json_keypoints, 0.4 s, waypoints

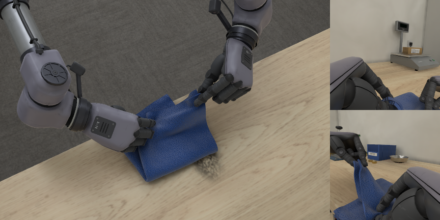R 569 -36 26, -6 65 -76, 86 42 29, 0, tips 15 36 125, 21 54 126, 5 44 74, -11 40 66, -27 37 60. L 595 72 86, 10 -75 -66, -90 21 -37, 0, tips 13 -39 126, 21 -54 127, 5 -45 63, -12 -43 55, -28 -40 51. Base. Camera 903 -207 740, -42 27 -87, 46 89 5
{"right": {"points": [576.4, -114.1, 117.2, 560.8, -40.5, 23.2, 578.0, -32.0, 29.1], "thumb": [14.8, 36.1, 124.8], "index": [21.0, 54.3, 126.2], "middle": [5.0, 43.6, 74.2], "ring": [-11.3, 40.1, 66.2], "little": [-27.0, 37.5, 59.8]}, "left": {"points": [583.5, 161.2, 164.9, 586.1, 73.8, 82.2, 604.2, 69.5, 89.7], "thumb": [13.0, -38.6, 125.8], "index": [20.9, -53.6, 126.6], "middle": [5.0, -44.7, 62.9], "ring": [-11.8, -42.9, 55.5], "little": [-27.8, -40.3, 50.5]}, "base": [0.0, 0.0, 0.000]}

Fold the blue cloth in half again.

{"right": {"points": [573.9, -113.4, 117.2, 558.4, -39.8, 23.1, 575.5, -31.4, 29.0], "thumb": [15.0, 43.6, 124.1], "index": [20.4, 47.7, 124.8], "middle": [5.0, 43.6, 74.3], "ring": [-11.3, 39.8, 65.5], "little": [-27.0, 37.4, 59.3]}, "left": {"points": [583.6, 161.2, 165.2, 586.4, 73.8, 82.4, 604.4, 69.5, 89.9], "thumb": [16.2, -56.1, 120.2], "index": [19.1, -37.0, 119.9]}}
